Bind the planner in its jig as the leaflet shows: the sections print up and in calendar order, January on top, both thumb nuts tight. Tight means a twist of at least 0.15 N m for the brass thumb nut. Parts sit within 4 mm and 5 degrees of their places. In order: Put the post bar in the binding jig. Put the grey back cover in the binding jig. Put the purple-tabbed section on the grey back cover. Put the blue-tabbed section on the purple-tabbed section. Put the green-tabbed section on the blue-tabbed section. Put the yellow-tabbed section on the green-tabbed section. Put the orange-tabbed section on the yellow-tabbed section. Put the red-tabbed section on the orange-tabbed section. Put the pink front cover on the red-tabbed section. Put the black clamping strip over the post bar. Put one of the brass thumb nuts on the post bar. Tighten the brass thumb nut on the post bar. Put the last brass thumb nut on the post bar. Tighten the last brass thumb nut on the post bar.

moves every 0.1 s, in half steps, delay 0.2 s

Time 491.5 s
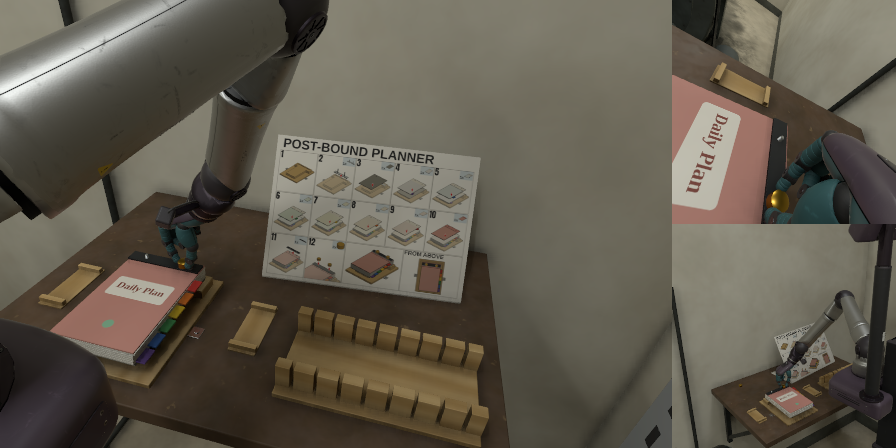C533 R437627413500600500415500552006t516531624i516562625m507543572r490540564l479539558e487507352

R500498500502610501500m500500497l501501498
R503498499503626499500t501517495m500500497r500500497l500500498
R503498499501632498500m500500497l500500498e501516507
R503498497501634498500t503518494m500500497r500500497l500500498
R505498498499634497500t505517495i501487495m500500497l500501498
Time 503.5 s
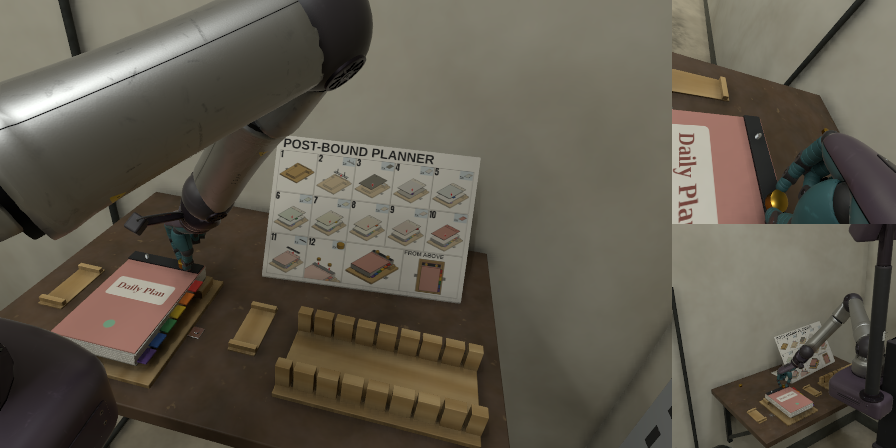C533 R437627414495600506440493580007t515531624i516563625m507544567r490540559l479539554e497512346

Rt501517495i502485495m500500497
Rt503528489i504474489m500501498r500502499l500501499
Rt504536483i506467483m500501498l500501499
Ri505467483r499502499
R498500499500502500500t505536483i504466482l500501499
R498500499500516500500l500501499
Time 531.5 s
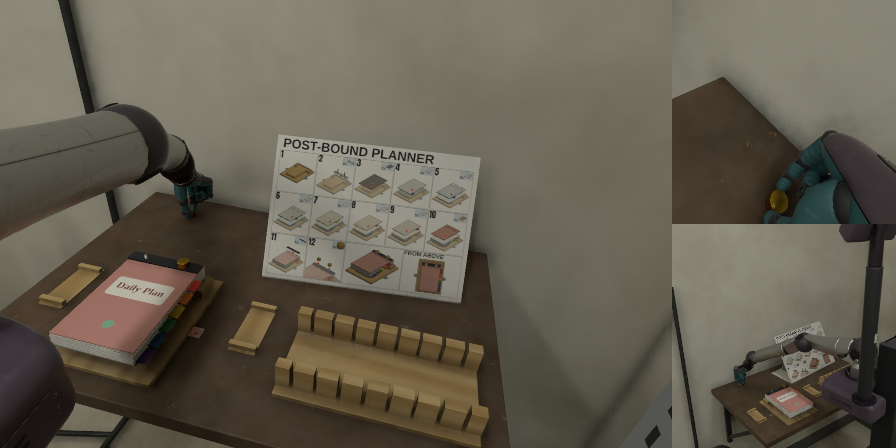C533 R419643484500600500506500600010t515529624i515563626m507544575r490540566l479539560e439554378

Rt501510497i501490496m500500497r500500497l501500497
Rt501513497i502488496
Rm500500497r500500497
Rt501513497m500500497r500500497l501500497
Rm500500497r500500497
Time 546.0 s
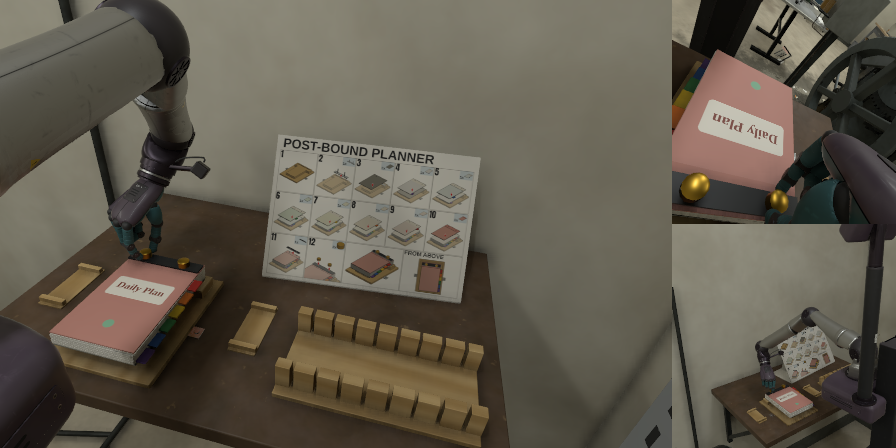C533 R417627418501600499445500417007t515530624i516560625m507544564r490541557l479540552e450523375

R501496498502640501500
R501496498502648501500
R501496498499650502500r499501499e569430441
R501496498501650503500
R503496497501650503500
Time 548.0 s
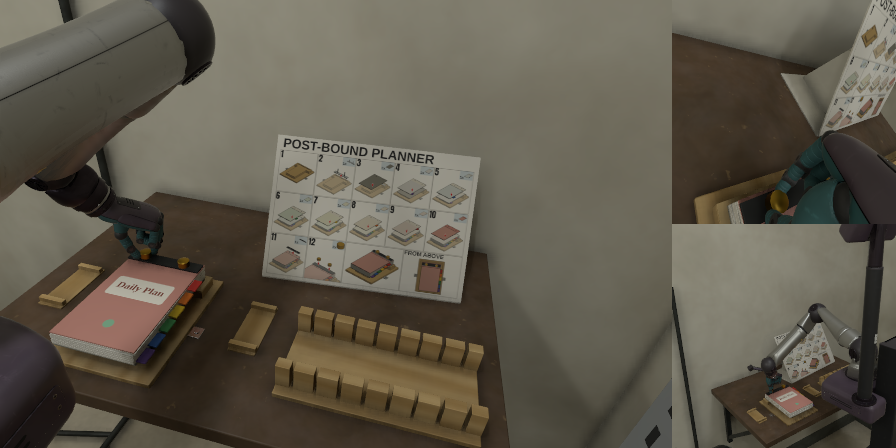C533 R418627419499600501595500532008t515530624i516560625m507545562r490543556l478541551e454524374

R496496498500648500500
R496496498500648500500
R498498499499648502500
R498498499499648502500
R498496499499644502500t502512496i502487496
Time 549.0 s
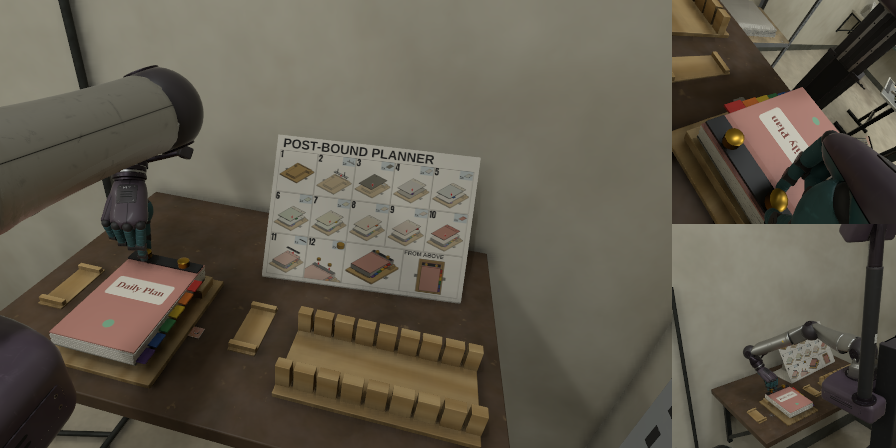C533 R417627418501600500512500401010t515529624i515564626m507545562r490543556l478541551e452542376

Rt500496500m500499507r500498506l501498505
Rm500499506r500499504l500499504
R502500496500494500500i500501500m500498508r500501505l500499503
R502500496500460500500m500500506r500500505l500500502e484500506
R502498496500416500500m500500505
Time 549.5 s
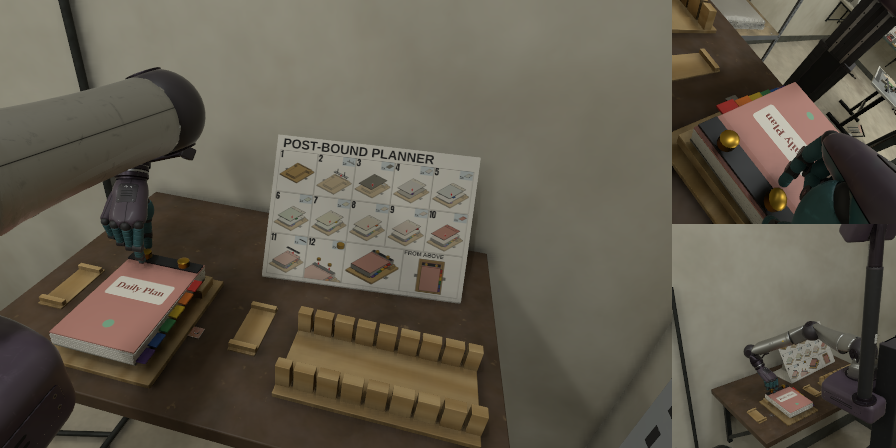C533 R417627419501600500511500401018t515524624i515570625m507544569r490541561l478540555e452542376

R501498498500380500500r500499503l501500502
R499498497500360500500
R501498498500354500500l500500502
R501496498500352500500l500500502
R502496496501352498500
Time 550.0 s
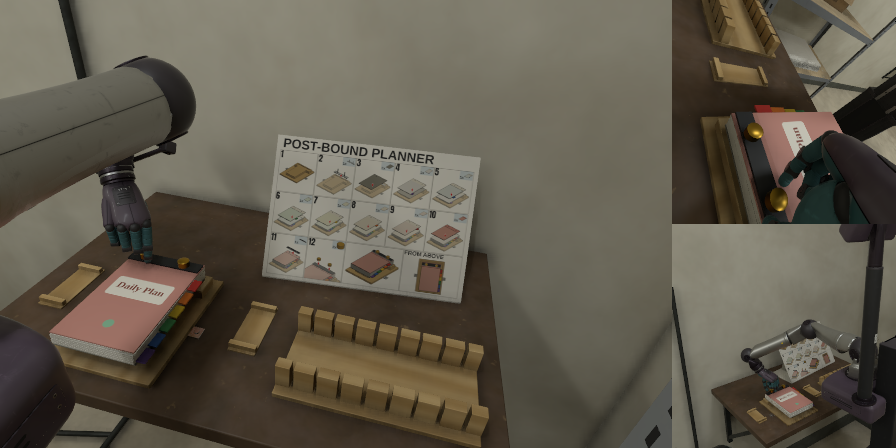C533 R417627419500600501566501425018t515524624i515570625m507544574r490540566l479539558e448536377

R502496496499352497500e529434485
R502498496499352497500
R502498496501352498500
R500498496500352500500e560434464
R500498496500352500500
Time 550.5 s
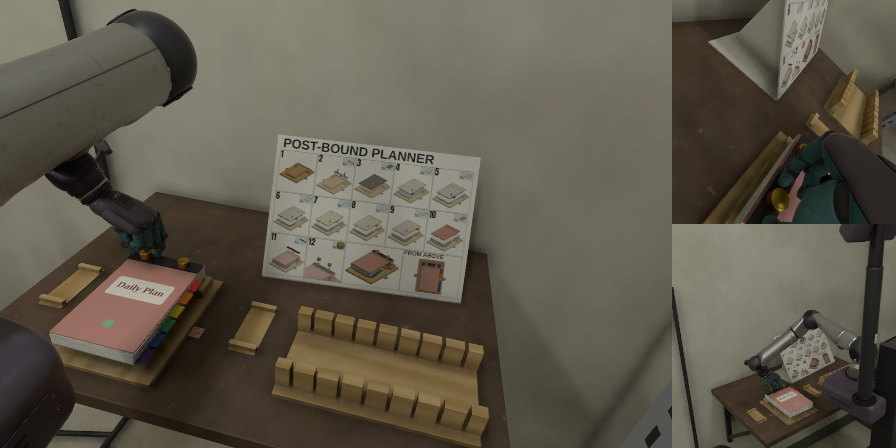C533 R417627419500600500599500515018t515524624i515570625m507544574r490540566l478539559e454524374

R500498496500352500500e580446449
R500498496500350500500
R501498494500350500500
R502498495500350500500e569456441
R502498495501352503500
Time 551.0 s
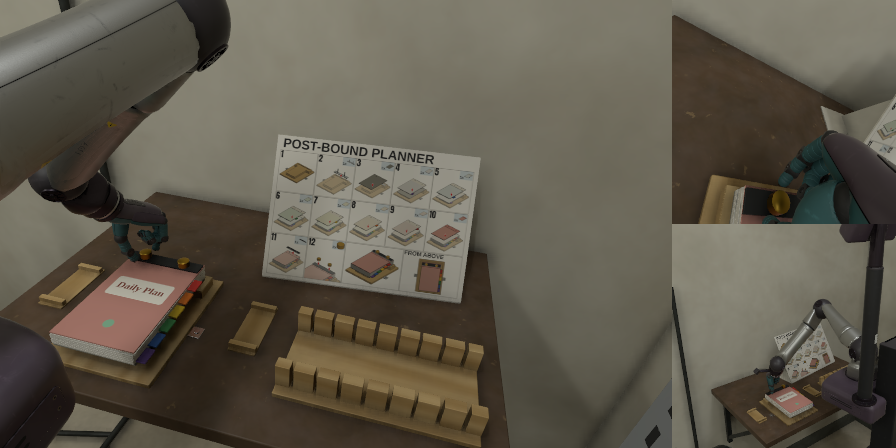C533 R417627419500600500540500591018t515524624i516570625m507544574r490540566l478539559e467512365

R502498495501352503500
R503498497501352503500
R503496497501352503500
R505496498499352502500e473504521
R505496498499352502500
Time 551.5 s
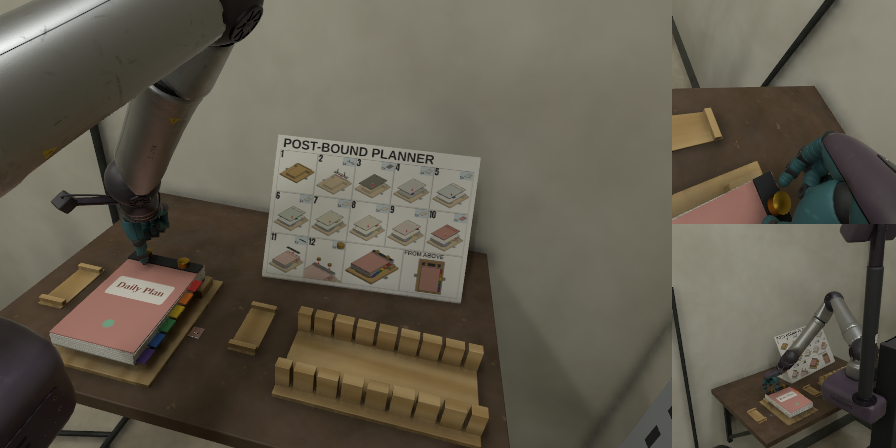C533 R417627418500600500444500583018t515524624i516570625m507544574r490540566l478539559e472505359

R504498500498352499500
R504498500498352499500
R504498502498352499500
R504498502498352499500t500503500i500497500
R504498502498352499500t500504500
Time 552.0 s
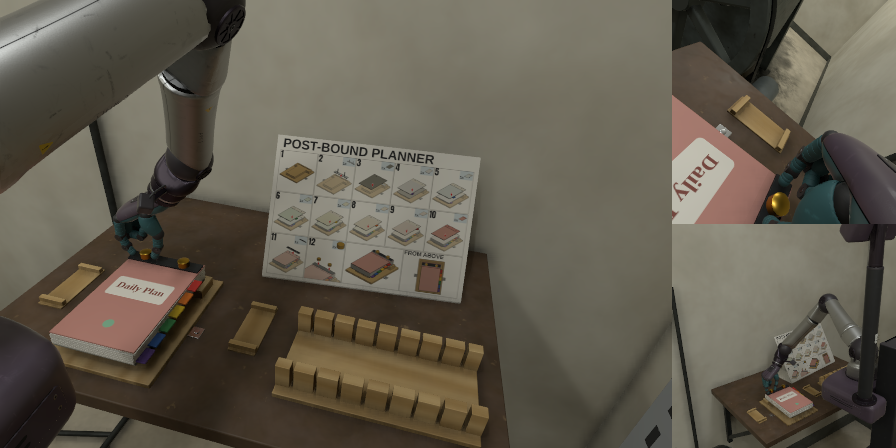C533 R417627418500600500400500498018t515524624i516570625m507544574r490540566l478539559e464512366

R501496503498358499500i500497500
R499496502497394501500t499503500i499497500
R498496504498438499500t499503500i499497500
R499498502498474499500i500496500
Rt500498500i500496500
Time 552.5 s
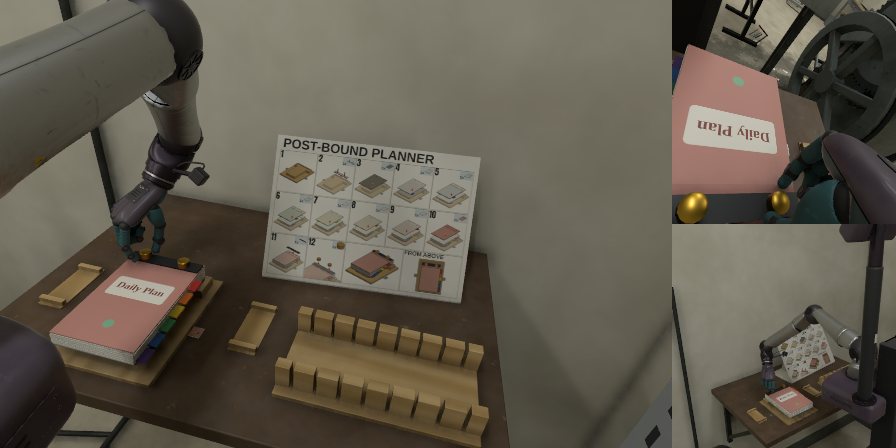C533 R417627418500600500440500420012t515527624i515567625m507544574r490540566l478539559e451523375

Ri500496500
R498498499i500496500
Rt500502500i500499500
Rt501509499i501493498m500500499r500500499l501500499
Rt501515496i502487495m500500497r500500497l501500497
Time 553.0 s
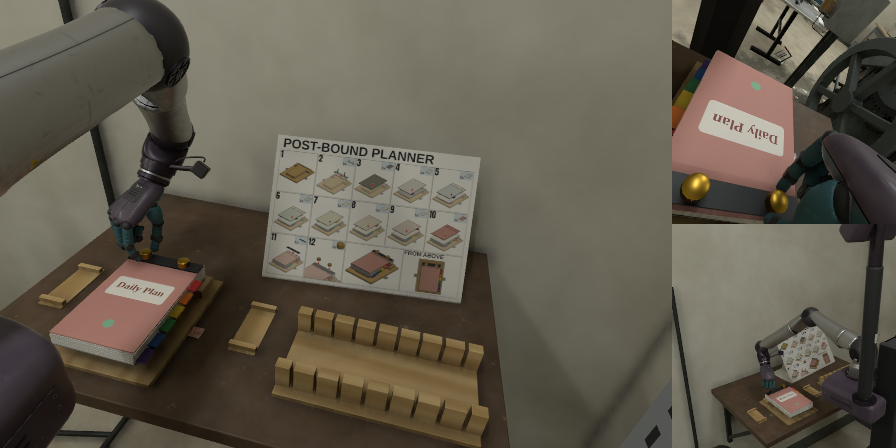C533 R417627418501600499446500416012t515526624i515562626m507544574r490540566l478539559e449524376

Rt502516495i503484494
Rt501516495i503483494m500500497r500500497
Rm500500497r500500497l501501498
Rm500500497l501501498
Rm500500497r500500497l500501498
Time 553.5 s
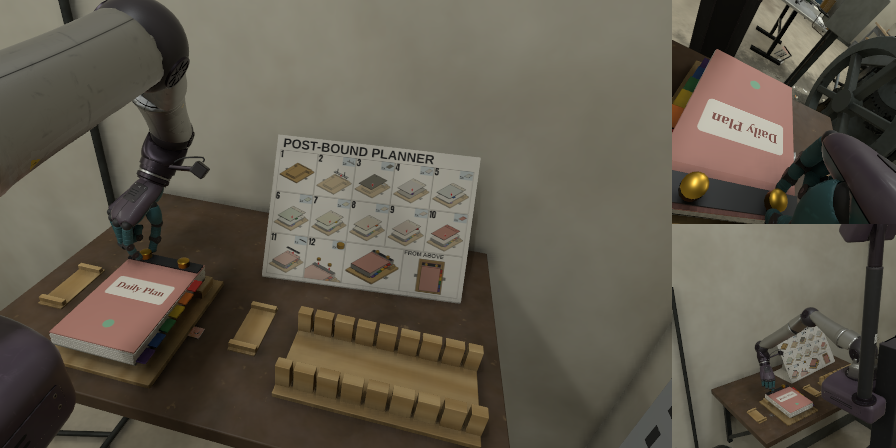C533 R417627418501600499445500416007t515530624i516561625m507544570r490540562l479539556e449524376

hold
Rm500500497r500501497l500500498
R501496498500520500500
R501496498502560501500m500500497r500501498l500501498
R502496496502602501500
R502496496502632501500i502485495m500501498r500501498l500501498e584444455
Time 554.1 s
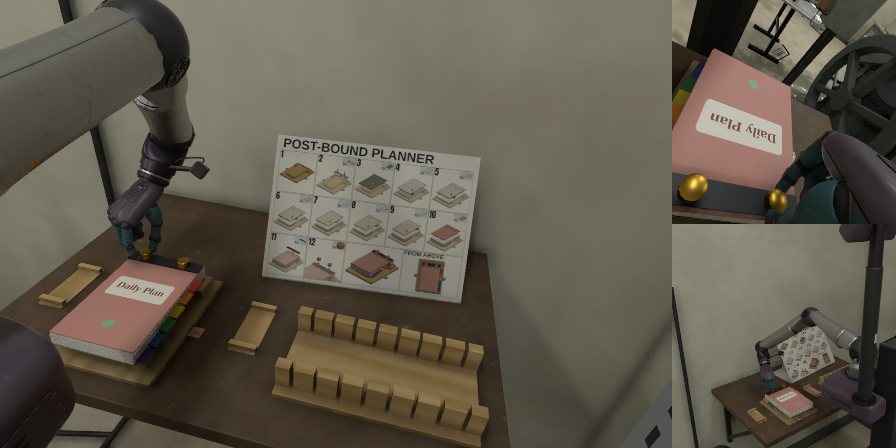C533 R417627419501600500433500426007t515530624i516560625m507544565r490541558l478541552e451523375

R502496496499644502500
R502496496499648502500
R502496496499650502500t504516496r499502499
R500496496501650503500
R500496496502650501500
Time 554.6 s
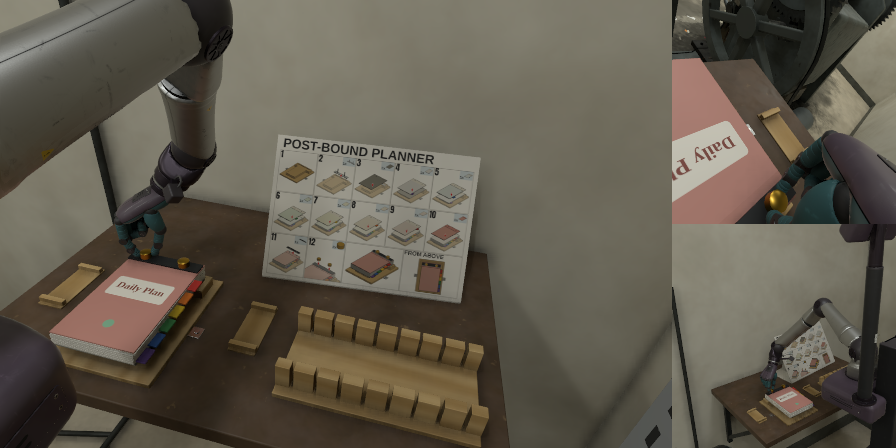C533 R417627419500600499401500511008t514529624i516560625m507545563r490543556l478541551e466511365

R500496496502650501500
R500496496500650500500t504518494i502487495
R501496494500650500500e522512490
R501496494500650500500
R499496493501650498500
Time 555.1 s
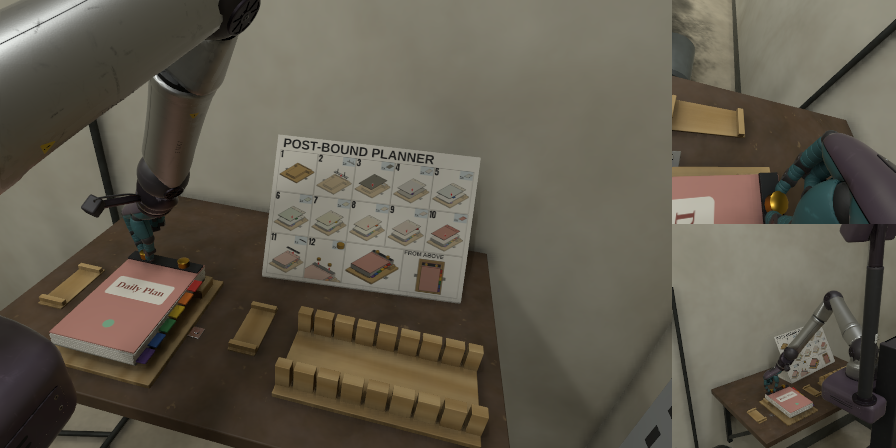C533 R417627419499600500448500585008t514529624i516559625m507545563r490543556l478541551e473506359

R499496493501648498500e460546545
R498496495501648498500
R498496495501648498500e427552559
R496496494499648497500
R495496496499650497500
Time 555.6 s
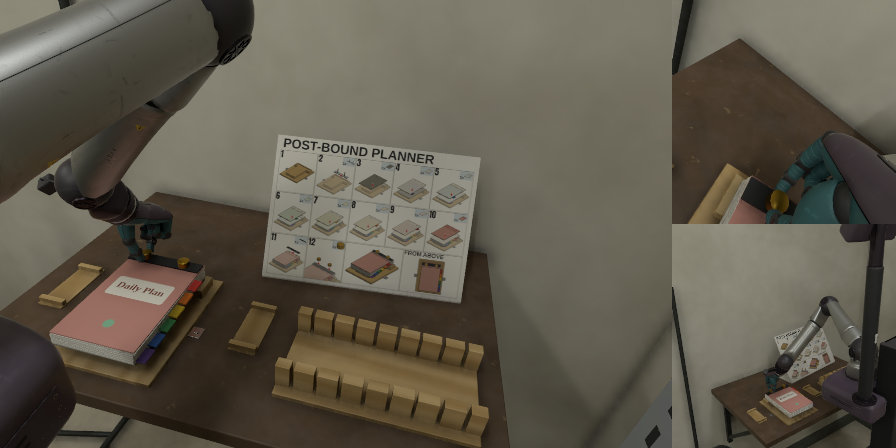C533 R418627419498600501543500590008t514530624i516560625m507545563r490543556l478541551e467514366

R495496496498650499500e423566549
R495496496498650499500
R495496496498648499500
R495496496498648499500t504516496i502485495
R495496496498648499500e460574519
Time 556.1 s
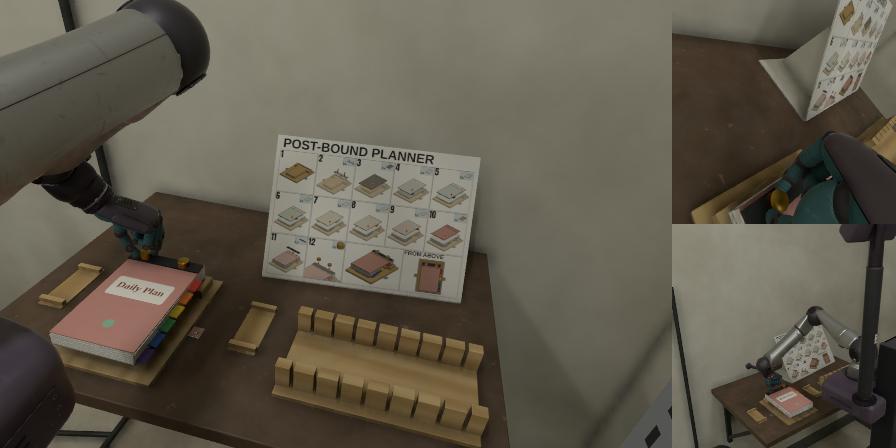C533 R418627419499600501600501502007t515531624i515561625m507545563r490543556l478541551e453526375

R496496498498650499500
R496496498498650499500
R499498497499650502500t503514495i503483494
R499498497499648502500
R499496497499628502500t501508498i501491498
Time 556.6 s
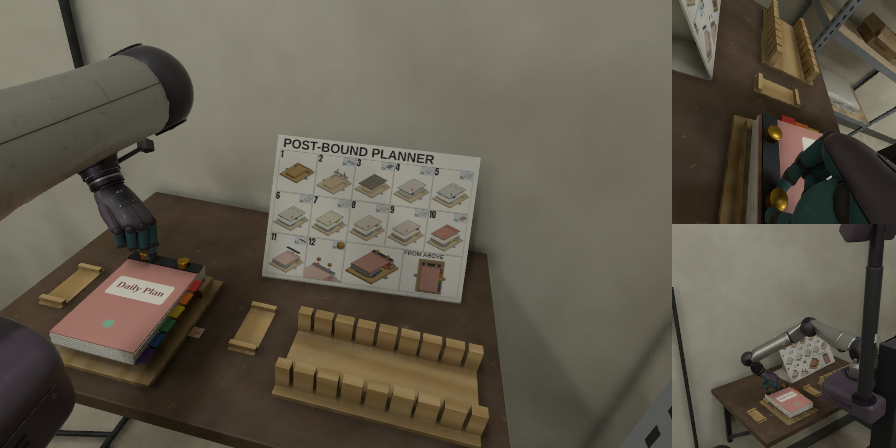C533 R417627418501600501564500423007t516531624i515562625m507545563r490543556l478541551e449539377

R499496497500586500500t499501500i500499500
R501496498500546500500t499498500i499502500
Rt500497500i500504500
Rt500494500i500508500m500500502r500499502l500499501
Rt499494500i500507500m500498504r500498504l500499504
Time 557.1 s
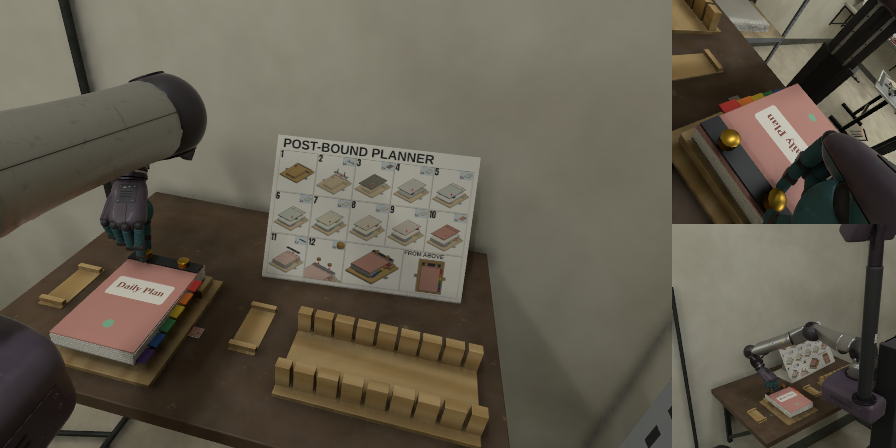C533 R417627418501600500511500401011t516528624i515564626m507545563r490543556l478541551e452543376

Rt499496500i500504500m500497505r501497505l501498506
Rt499499500m499499507r500499506
R502500496500480500500m499500506r500499503l501500502
R502500496500438500500m499501505r500500502l500500502
R499498497500396500500m500500502r500500502
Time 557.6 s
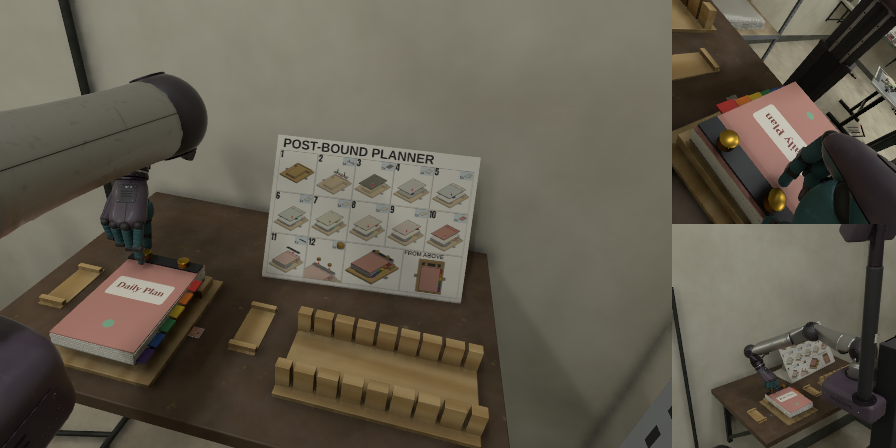C533 R417627418501600500512500401018t515523624i515570626m506543571r490541562l479539557e452543376

R499496497500368500500m500501502r500500502l500499503
R499496497500356500500r500500502l500500502
R501498498499352497500r500500502l501500501e498446499
R501498498499352497500
R502498496499352497500
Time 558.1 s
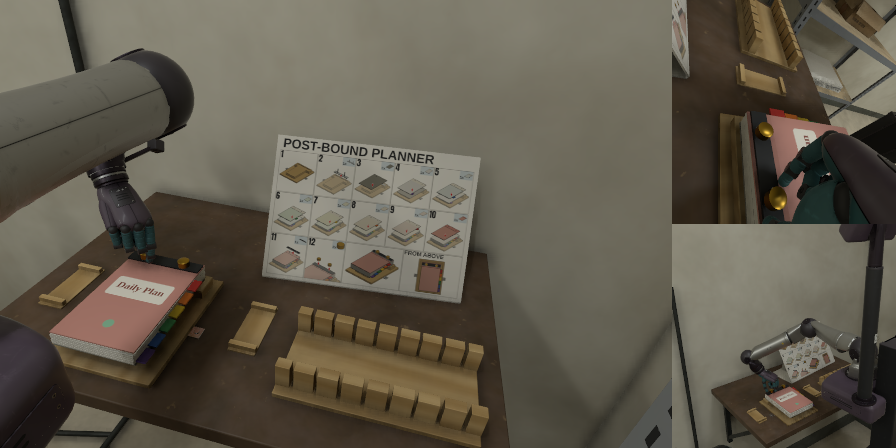C533 R417627419500600501580501440018t515524624i515570626m506544574r490540565l478539559e449536377

R502498496500352500500
R502498496500352500500e549432474
R502498496500352500500
R502498496500352500500e567438460
R500496496500352500500
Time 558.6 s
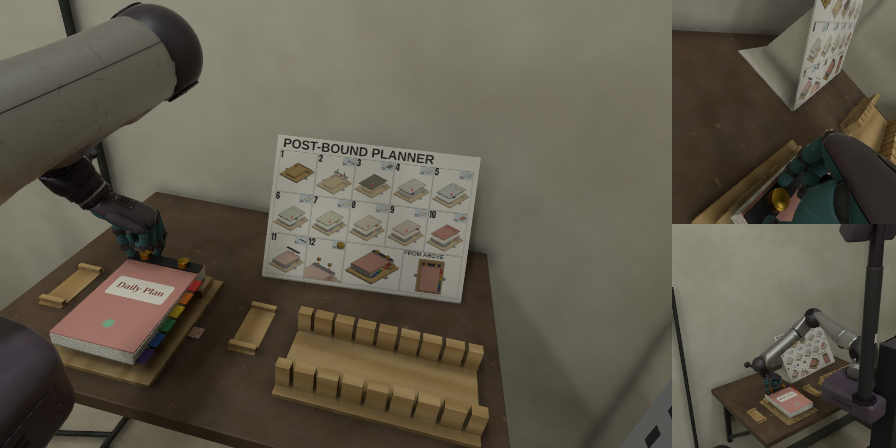C533 R417627419499600500594500535018t515524624i515570626m506544574r490540566l479539559e455523373

R500496496500352500500e580442444
R501496494500350500500
R501498494502350501500
R502498495502350501500e563458443
R502500495501352503500
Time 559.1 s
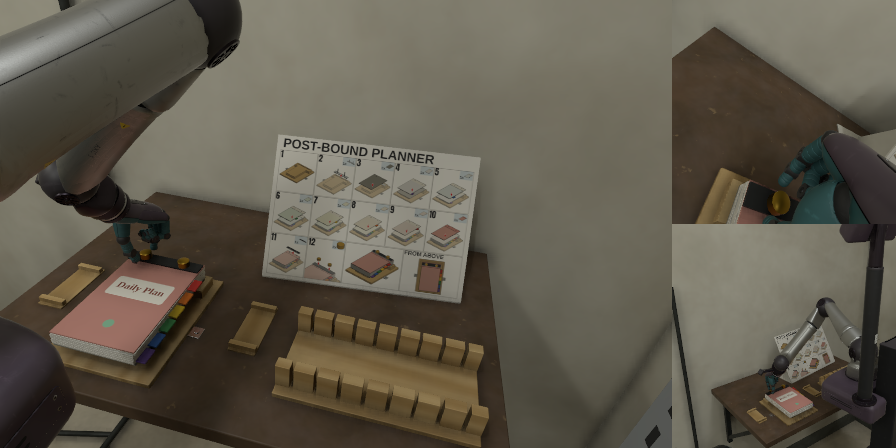C533 R417627419500600500511500599018t515524624i515570626m506544574r490540566l479539559e469512364

R503498497501352503500
R503498497499352502500
R503496497499352502500
R505496498500352500500e468512527
R504498495499352502500
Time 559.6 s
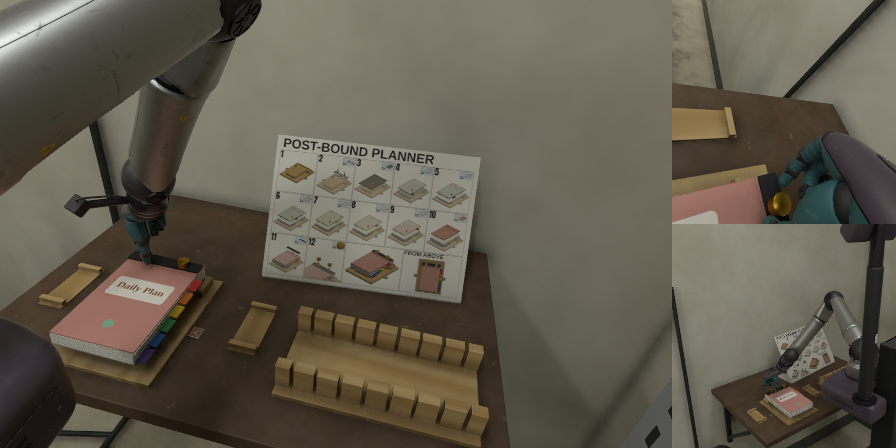C533 R416627419500600500429500570019t515524624i515571626m506544574r490540566l479539559e471505359

R505498498500352500500
R504498500497352501500
R504498502498352499500
R502498501498354499500t500505500i500493500e411568561
R502498501498354499500
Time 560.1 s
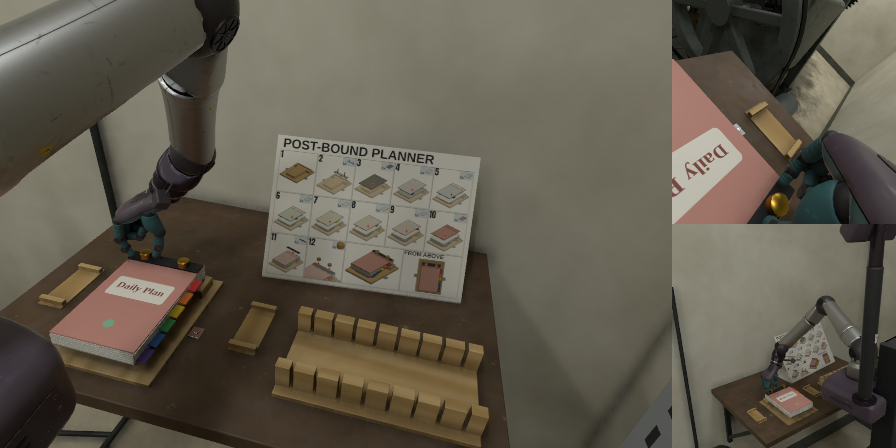C533 R417627418500600500402500478018t515524624i515571626m506544574r490540566l479539559e463514368

R499496502498374499500t500505500i500493500
R499496502498414499500t500504500i500493500
Rt500499500i501493500
R497498501i501493500
Rt500506499i501493498
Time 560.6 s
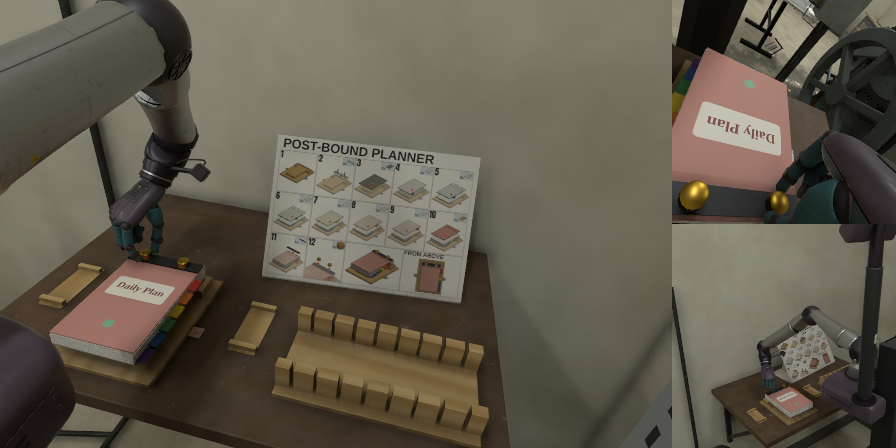C533 R417627418500600500444500417010t515528625i515562626m506544574r490540566l479539559e449522375

Rt501513497i502487495m500500497r500500498l500500498
Rt501519494i503482492r500500497
R500498500500520500500m500500497l501500497
R500498500500562500500t501518495i503481493m500500497r500500497
R501496498502604501500t500512497i501487496m500500497r500500497l501501498
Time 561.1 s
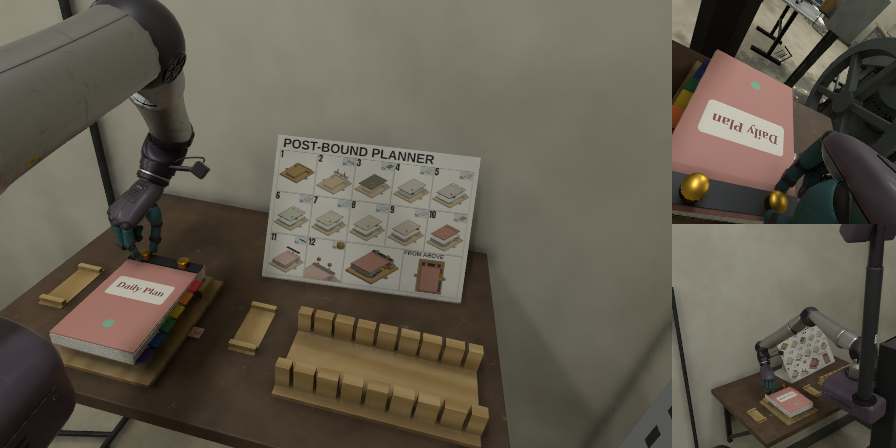C533 R417627418501600499442500418007t515529624i516560626m506544571r490540563l479539557e448523376

R501496498502632501500t500508498i500491497m500500497l500500498
R501496498502644501500m500500497r500500497l500500498
R501496498499648502500t501509498m500500497l500500498
R501496498501648503500m500500497r500501497l500501498
R503498499501650503500t502512497i502490497m500500497l500501498
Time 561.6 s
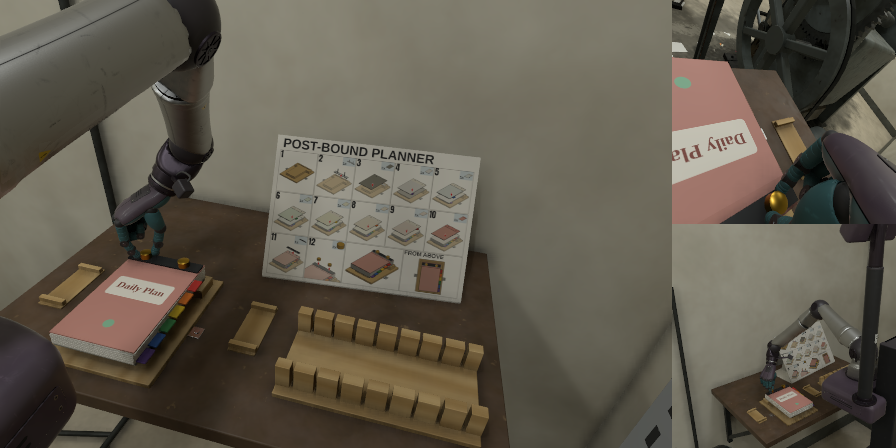C533 R417627418501600499400501492009t514528624i516559625m506544567r490540559l479540554e463513368

R503498497502650501500t503514497i502488497m500500497
R503498497500650500500t503516496i502487496r500501499l500501499
R502498496500648500500t503518495i502485495m500501498l500501499
R502498495501648498500t503519495i502484494r499501499e529518489
R502498495501648498500t504520494i503483493r499501499
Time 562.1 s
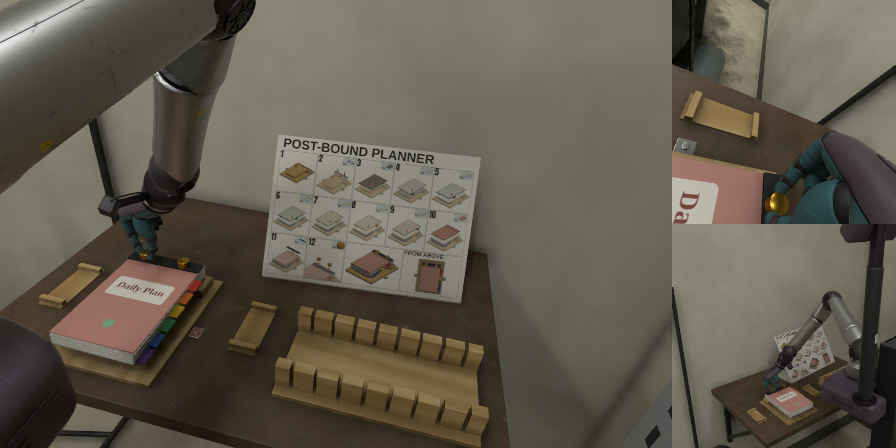C533 R417627419499600499432500573008t514528624i516559626m506545563r490542557l478541552e472505359

R502498495501648498500
R502498495501648498500r500501499e465548543
R501498494501648498500
R499496493499648497500e426556561
R498498495499648497500
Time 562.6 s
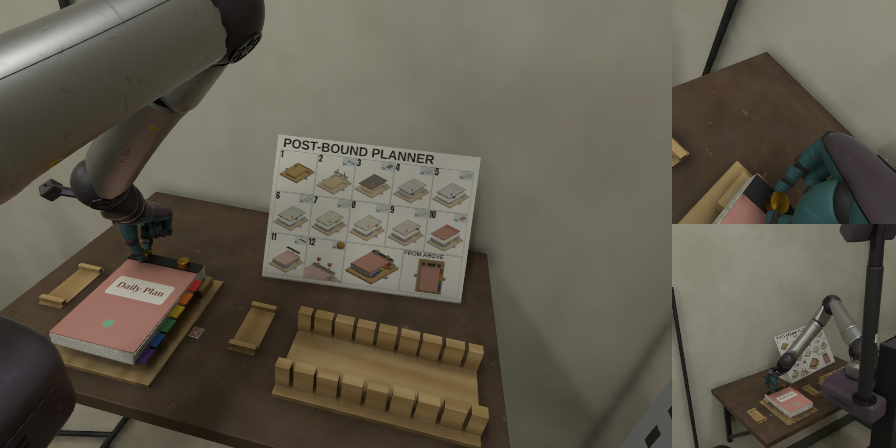C533 R417627419498600500535500594008t515530624i516560626m506545563r490543556l478542551e470513363

R496498494499648497500
R496498494499648497500
R495496496498648499500e432568539
R495498496498648499500
R495498496498648499500
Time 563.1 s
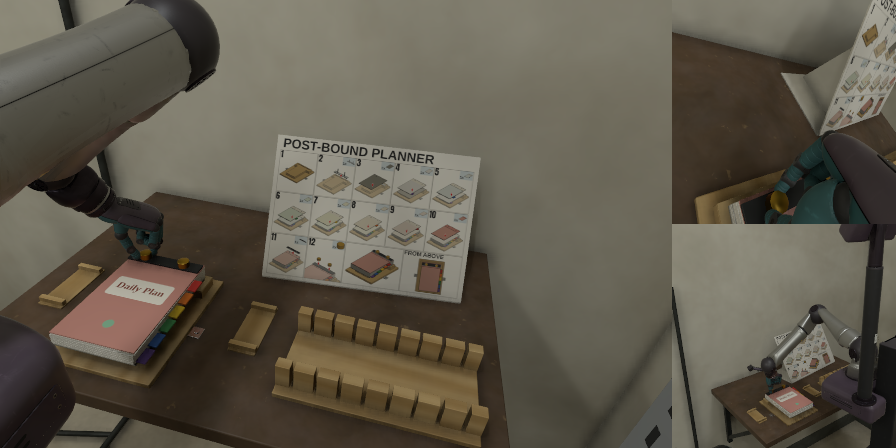C533 R418627419499600501595500531008t515530624i516560626m506545563r490543556l478542551e456524373

R495498496498648499500
R495498496500648500500e472572514
R495498498499650502500
R496498498499650502500t503517495
R496498498499650502500
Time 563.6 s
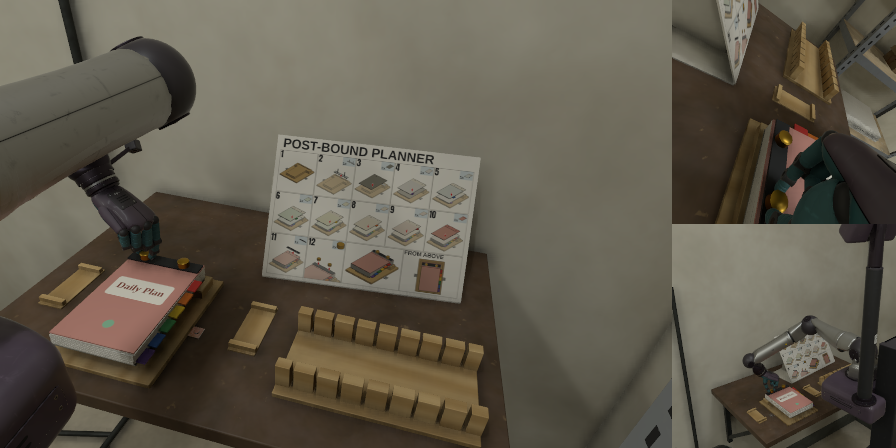C533 R418627418501600501578500437008t515530624i516561626m506545563r490543556l478542551e449537377

R496498498499628502500t502509498i501489497
R498498499499586502500t500501500i500499500
Rt499498500i500502500
Rt499496500i500504500
R500498500500506500500t499492500i500509499m500500502r500499502l500499501
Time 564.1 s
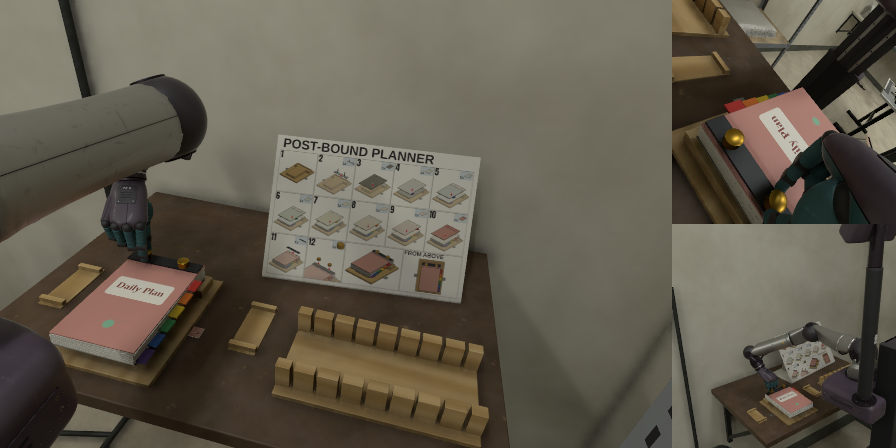C533 R417627418501600500513500401010t516529625i516563627m506545562r490543556l478542551e453545376

Ri499509499m500500504r500499504
Rt500498500i499506499m500498507l501498505
Ri499501500m500498508r500499506l501499504
R502500496502480501500t500502500m500499507r500500504
R502500496502438501500m500500505r500500503l500500502
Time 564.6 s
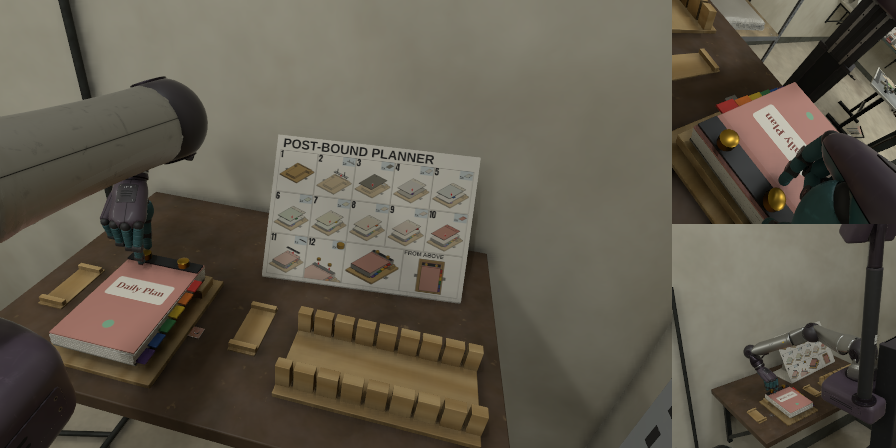C533 R417627418501600500511499401019t515523625i515571626m506543570r490541562l479540556e452545376

R501500498502396501500i500499500r500500502l500500502
R499498497500368500500r500500502
R501498498501356498500l500500502
R501496498499352497500r500499501e501444498
R501498498499352497500r500499501
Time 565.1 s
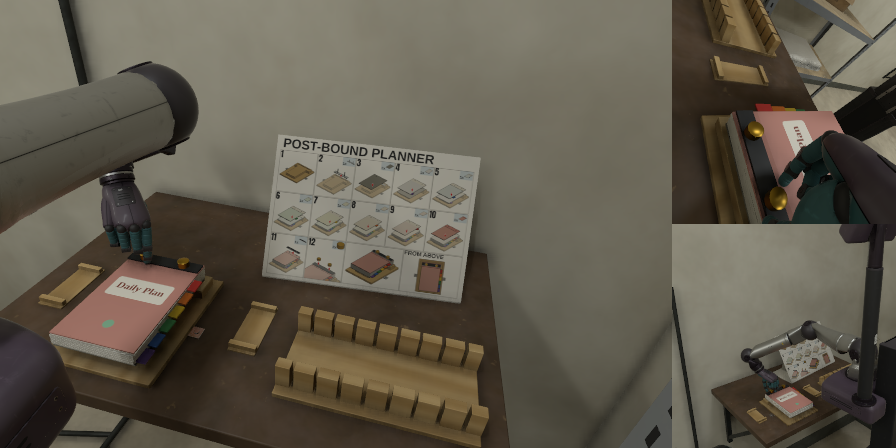C533 R417627418500600501567501425018t515524625i515571626m506544574r490541565l478540558e449539377

R502498501501352498500l501500501
R508498506503352499500i501495499
R510498516503350499500i502494499e551432475
R510500518503348499500e559432467
R501500498500348500500i501500500e569436459
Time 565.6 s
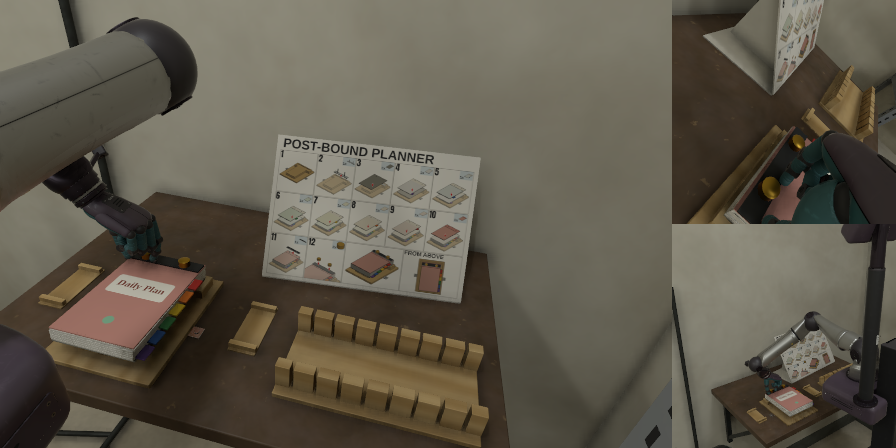C533 R417627419500600500597500524017t515524625i515569625m506544574r490540566l479540559e454527374

R500498491500350500500i500501500
R500498489500350500500e580442444
R499498493500350500500e580448440
R501498494500350500500
R501498494501352503500
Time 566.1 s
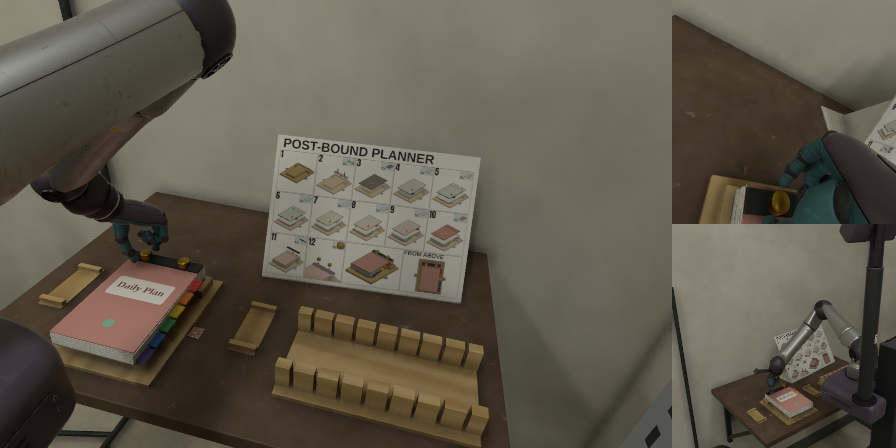C533 R417627419500600500531500595018t515524625i515570625m506544574r490540566l479540559e467515366

R502498495501352503500
R502498495501352503500
R502496496499350502500
R503496497499350502500e469486515
R503496497499350502500
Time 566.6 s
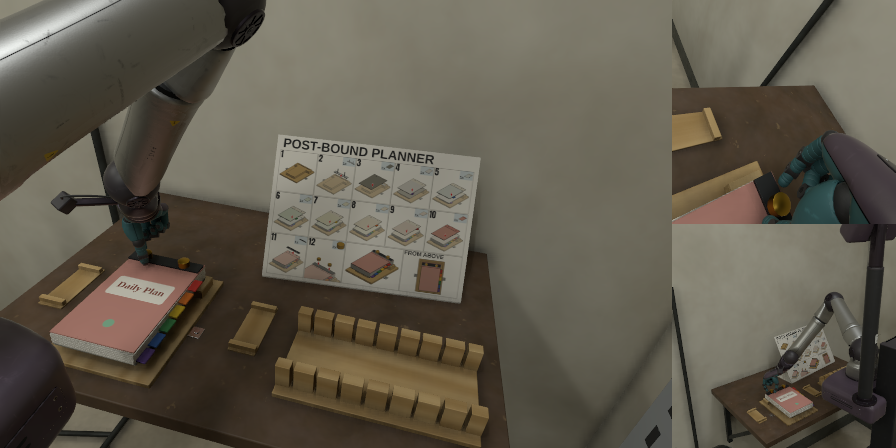C533 R416627419500600500445500583018t515524625i515570625m506544574r490540566l479540559e472506359

R504496495497352501500i500499500
R504498495497352501500
R506498496498352499500
R505500498498352499500e427568559
R504498500498352499500t500506500i500495500
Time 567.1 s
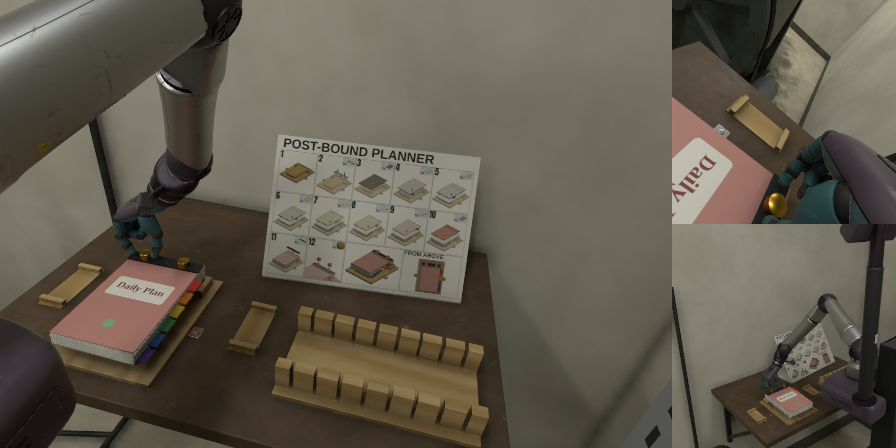C533 R417627418500600500400500498018t515524625i515570625m506544574r490540566l479540559e465511366

R503498499498352499500
R500498500498374499500t500506500i500495500
R498498499498416499500t500505500i500495500
R498498499498456499500t499500500i500495500
Ri500495500
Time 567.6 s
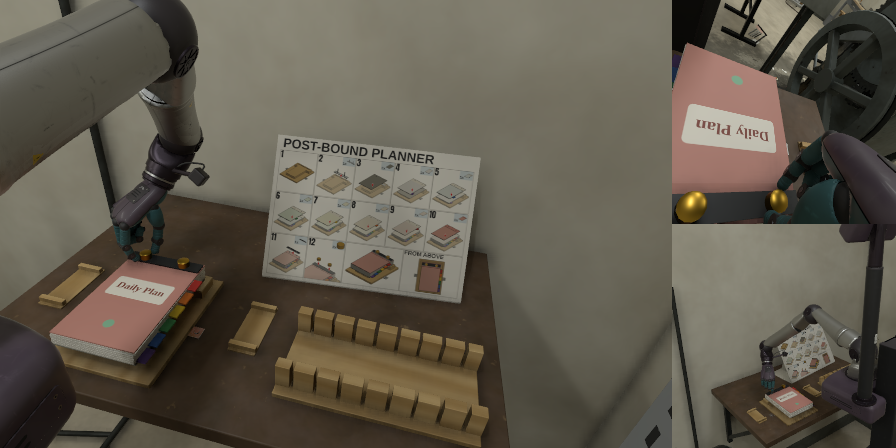C533 R417627418500600500440500420010t516529625i515565625m506544574r490540566l479540559e450522375

Rt499505498i500497499
Rt500513497i501492498m500500498r500500499l500500499
Rt501519494i502487495m500500497r500500497l500500497
R499498497500520500500t502520494i503484494
R499498497500562500500i503483494m500500497r500500497
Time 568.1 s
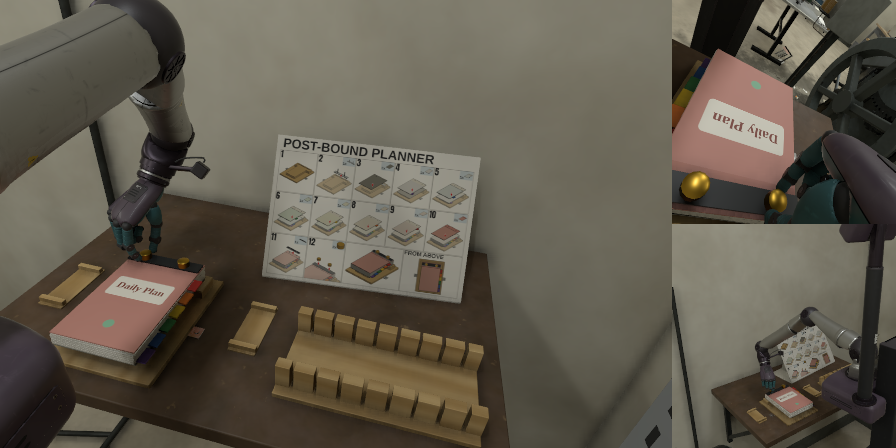C533 R417627418500600500446500416007t515531624i515562626m506544573r490540565l479540558e448523376

R499496497500604500500m500500497r500500497l501500498
R501496498500632500500m500500497l501501498
R501496498501644503500i502485495m500500497r500500497l501501498
R501496498501648503500m500500497r500500497l500500498
R501496498501650503500t507519494m500500497l500500498
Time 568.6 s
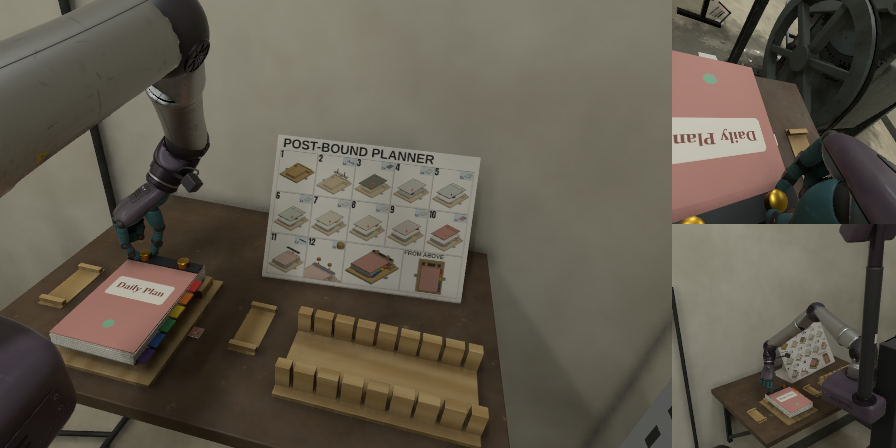C533 R417627418501600499407501463007t512530624i516561625m507544568r490540560l479540555e459516370

R499498497502650501500
R499498497500650500500m500500497r500501498l500501498
R500498496500650500500
R500498496502648501500e538500474
R500498496502648501500i502486495m500501499r499501499l500501499e537528486
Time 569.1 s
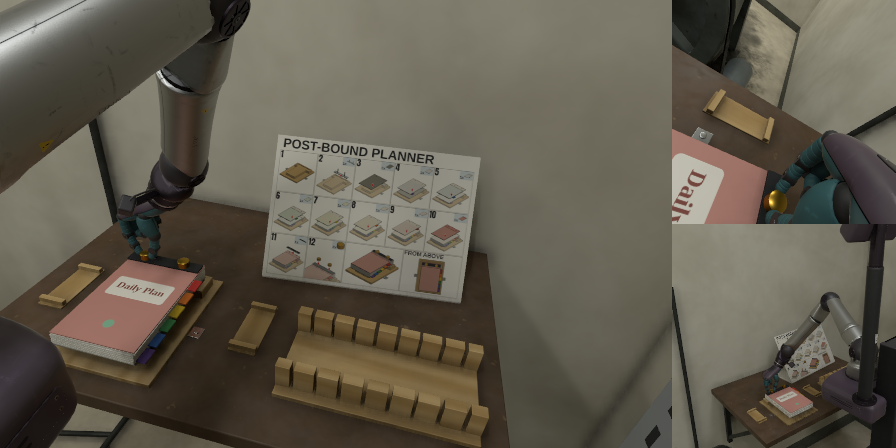C533 R417627419500600499419500558008t514530625i516560625m507544564r490541557l479541552e470505360

R500498496500648500500
R500498496500648500500e498552523
R498498495501648498500t506520494r500502499
R497496497501648498500e444558556
R495496496501648498500
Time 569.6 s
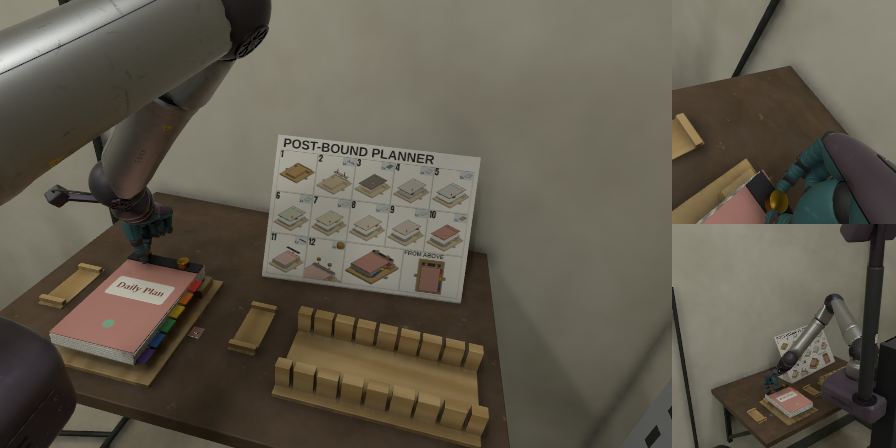C533 R418627419498600499505501600007t515530625i516561625m507545563r490542556l478542551e473512361

R495496498501648498500e422564561
R495496498499648497500
R495496498499648497500
R496496498499648497500
R496498498498650499500e437570533
